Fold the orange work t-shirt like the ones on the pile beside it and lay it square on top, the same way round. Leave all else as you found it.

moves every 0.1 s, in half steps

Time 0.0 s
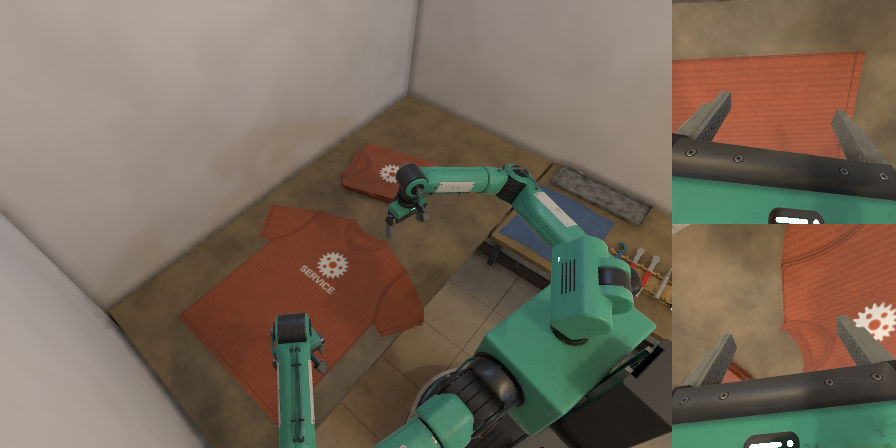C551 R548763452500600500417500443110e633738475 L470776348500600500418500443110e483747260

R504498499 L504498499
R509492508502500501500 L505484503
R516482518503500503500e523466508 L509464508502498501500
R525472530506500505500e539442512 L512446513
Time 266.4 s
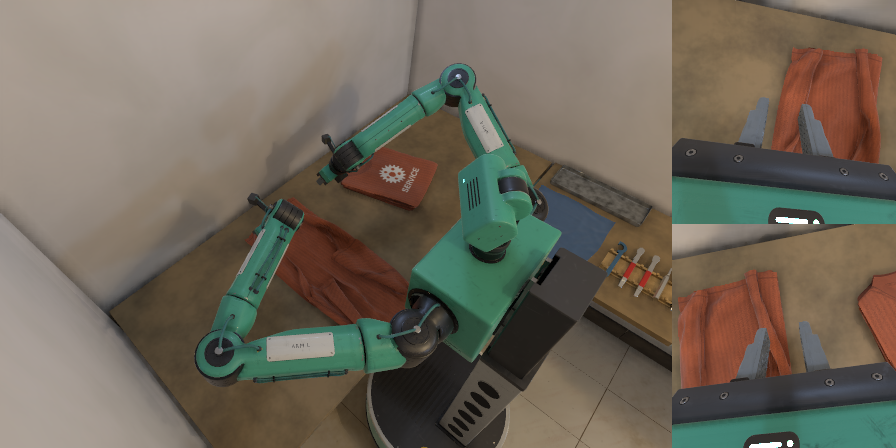C551 R484756503459583538568500574033e585675513 L440746437457581540569500573033e438708326

R557460488502500501500
R552466487502500501500
R548470486502500501500
R540472488501500502500
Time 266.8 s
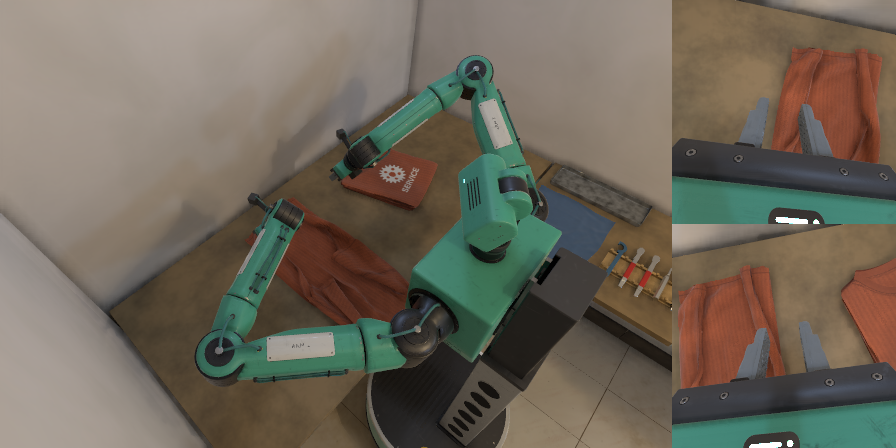C551 R495749500457581540567499574033e596670514 L440746438457581540569500573033e438708327

R535476490501500502500
R523486493
hold
hold
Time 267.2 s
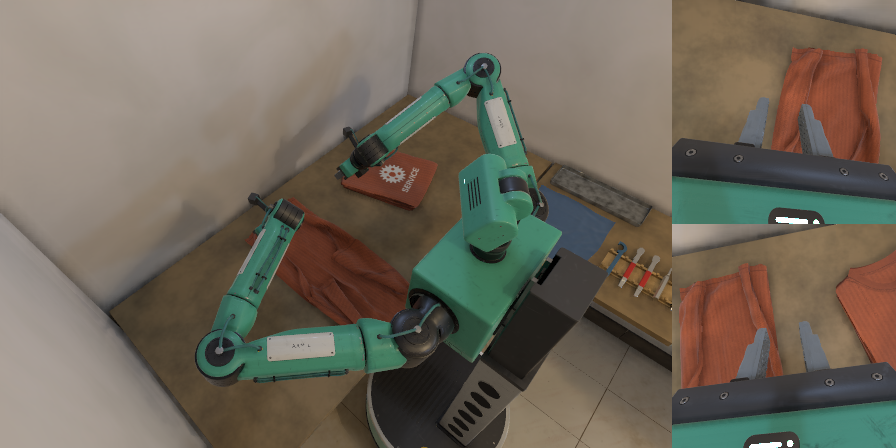C551 R498746499457581540567500574033e600668515 L440746438457581540569500573033e438708327

hold
hold
hold
B497500500
B488500500
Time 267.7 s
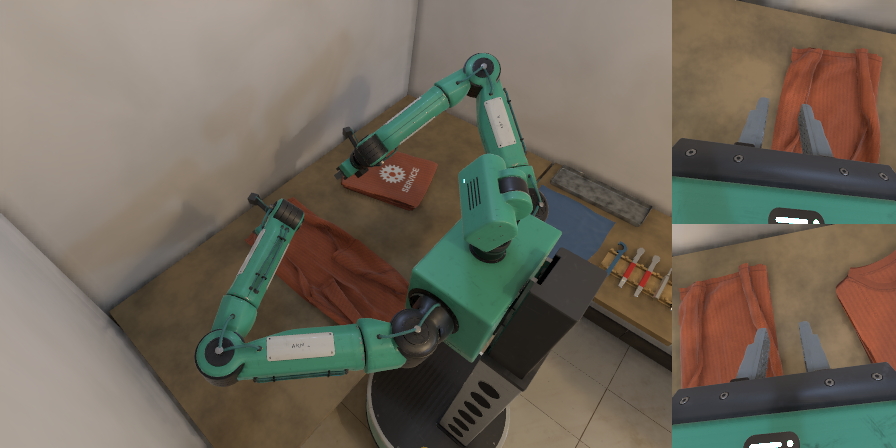C551 R498747499457581540568500574033e601668515 L441747437457581540569500573033e438708326

B474500500
B461500500
B451500500
B443500499
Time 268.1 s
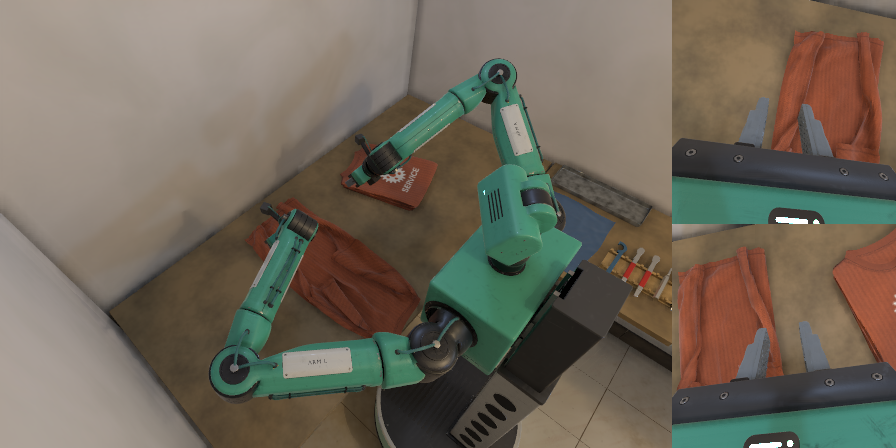C551 R510746488457581540568500574033e612668504 L452746427457581540569500573033e450708315

B439500499
B438500500
B440500500
B445501500
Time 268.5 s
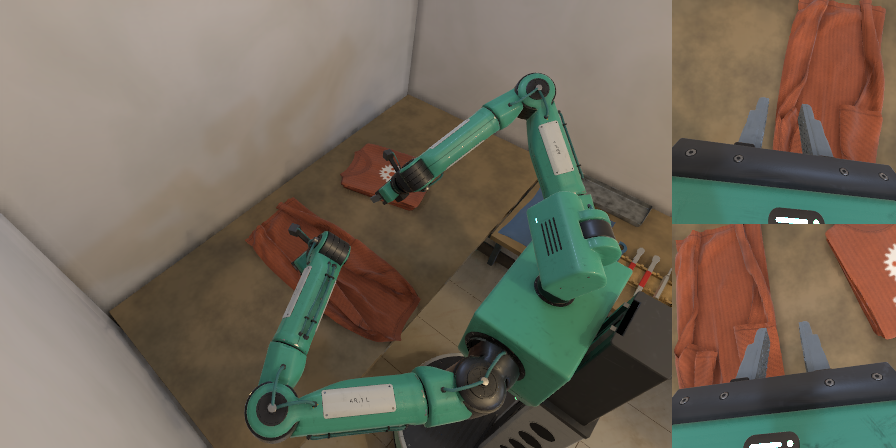C551 R529746470457581540568500574033e631668486 L472746409457581540569500573033e469708298

B454501500
B465500500
R497502503500500500500 B477500500
B490500500
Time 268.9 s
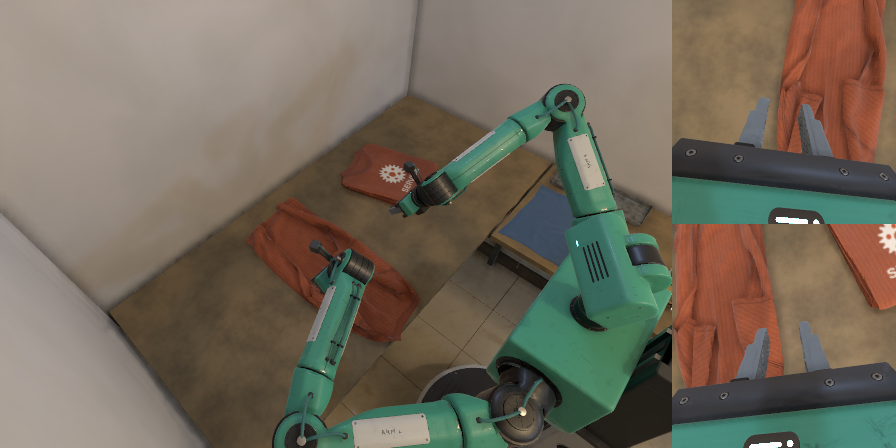C551 R541746459457581540568500574033e642669475 L483746397457581540569500573033e480709287

hold
hold
hold
hold
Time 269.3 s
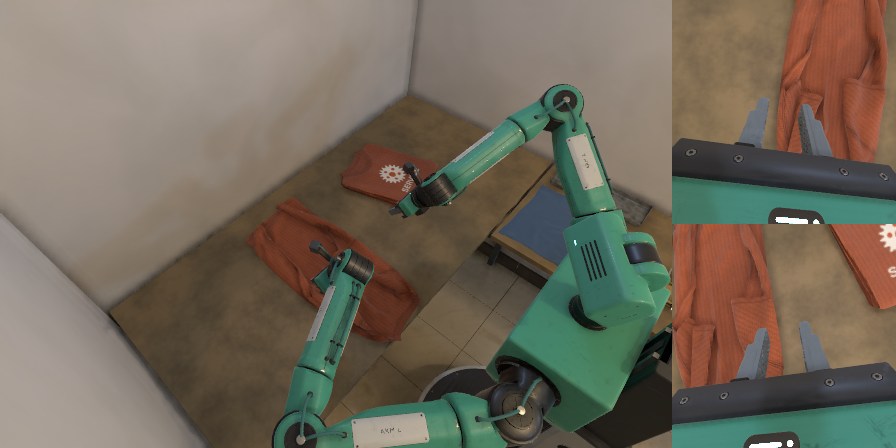C551 R540747459457581540568500574033e643669475 L483747398457581540569500573033e481708287

R494510500497500497503 L509510508497500497504
R475528507494500493507 L507530523494500493500
R462542513491500490500 L506544534491500490500
R460546514488500489505 L507550538488500489500
